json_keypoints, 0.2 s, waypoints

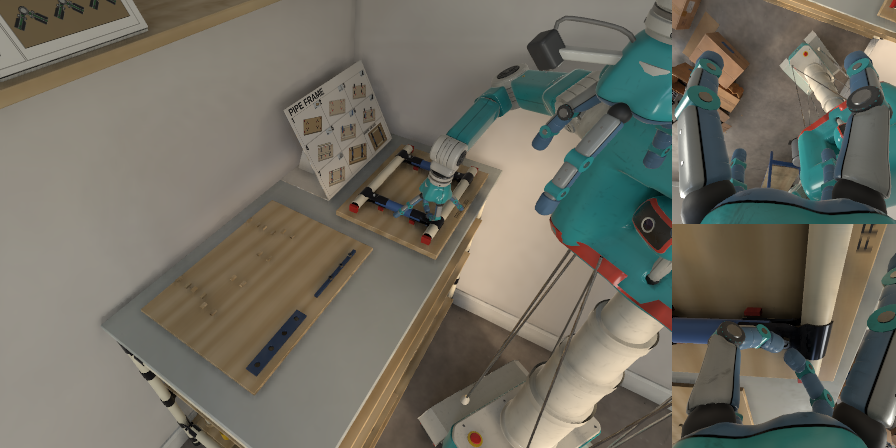R 167 -480 857, 4 -6 -100, 27 96 -5, 6, tips 0 -10 111, 96 0 108, 0 9 111, -96 0 109. L 417 -18 1390, 0 0 -100, 0 -100 0, 126, tips 0 73 123, 73 0 123, 0 -73 123, -73 0 123. Base. Camera 770 129 1616, -33 -64 -70, -89 45 0
{"right": {"points": [162.9, -472.5, 976.9, 163.9, -492.4, 857.9, 170.8, -467.6, 856.6], "thumb": [0.0, -9.8, 111.4], "index": [96.1, 0.0, 108.4], "middle": [0.0, 9.5, 111.0], "ring": [-95.8, 0.0, 109.0]}, "left": {"points": [417.7, -17.8, 1510.3, 417.2, -90.7, 1390.2, 417.3, 55.4, 1390.4], "thumb": [0.0, 72.7, 123.1], "index": [72.8, 0.0, 123.1], "middle": [0.0, -72.8, 123.1], "ring": [-72.8, 0.0, 123.1]}, "base": [0.0, 0.0, 0.000]}

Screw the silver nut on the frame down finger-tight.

{"right": {"points": [163.9, -473.2, 969.3, 165.1, -492.8, 850.2, 170.4, -467.2, 849.0], "index": [96.2, 0.0, 108.3], "middle": [0.0, 10.1, 111.7], "ring": [-96.1, 0.0, 108.9]}, "left": {"points": [417.7, -17.8, 1510.4, 417.2, -90.7, 1390.3, 417.2, 55.4, 1390.5]}}
